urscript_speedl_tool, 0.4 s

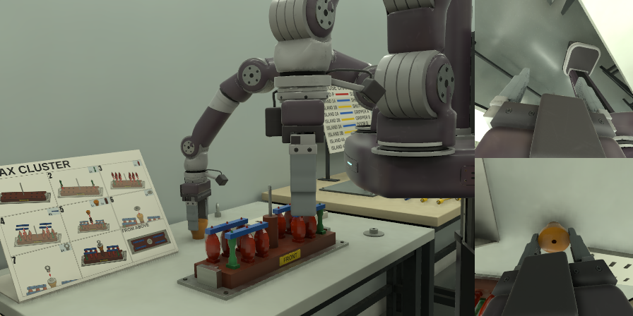R -123 358 1405, 0 100 0, 35 0 94, 57. L 80 129 626, -1 100 1, 13 -1 99, 94. Base. Camera 1222, 0 12 99, 100 3 0

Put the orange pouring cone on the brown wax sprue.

speedl(in_tool([-0.008, -0.005, -0.076, 0.00, -0.01, 0.00]), a=5) # right
rq_move(128) # right
speedl(in_tool([0.000, 0.000, 0.000, 0.00, 0.00, 0.00]), a=5) # left
rq_move(0) # left
set_base([0.000, 0.000, 0.000])
